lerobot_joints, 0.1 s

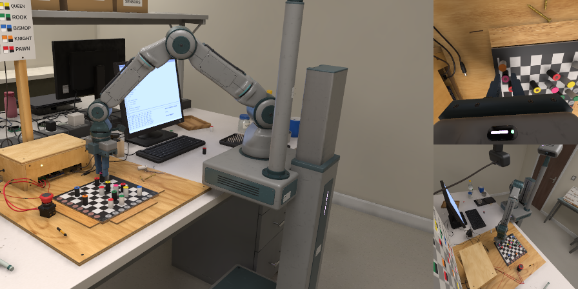R joints -47 48 -5 89 7 42 -53, 477 395 50, 0 1 -100, -100 -3 0, 23. Torso joints 545. Base. Camera -580 1248 622, 53 -78 -33, -82 -57 6
{"j1.pos": -46.8, "j2.pos": 48.5, "j3.pos": -5.3, "j4.pos": 89.5, "j5.pos": 6.7, "j6.pos": 41.9, "j7.pos": -53.2, "grip.pos": 20, "t1.pos": 544.9, "forward.pos": 0.0, "left.pos": 0.0, "turn_left.pos": 0.0}

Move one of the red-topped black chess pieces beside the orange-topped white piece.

{"j1.pos": -49.9, "j2.pos": 47.8, "j3.pos": -8.1, "j4.pos": 87.9, "j5.pos": 9.1, "j6.pos": 44.6, "j7.pos": -48.1, "grip.pos": 20, "t1.pos": 544.3, "forward.pos": -0.1, "left.pos": 0.0, "turn_left.pos": 0.0}
